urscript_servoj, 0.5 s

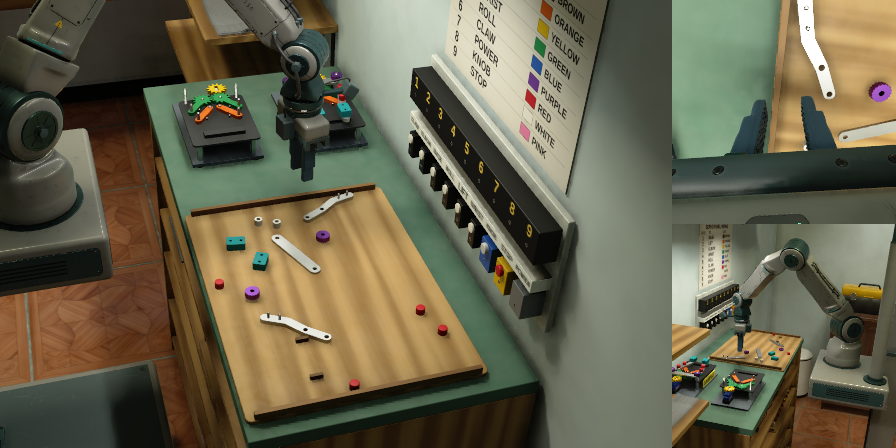R joints -34 38 -45 113 38 45 -44, 523 -5 83, 0 1 -100, 20 -98 -1, 31. Torso joints 480. Base. Camera 127 -1375 1038, 26 76 -60, 95 -30 3
servoj([-0.5908, 0.6609, -0.7781, 1.9718, 0.6629, 0.7857, -0.7757])
rq_move(182)
set_torso([0.480])
set_base([0.000, 0.000, 0.0000])

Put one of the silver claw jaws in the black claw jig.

servoj([-0.3869, 0.7267, -0.6501, 1.9329, 0.6714, 0.7109, -1.1639])
set_base([0.000, 0.000, -0.0002])
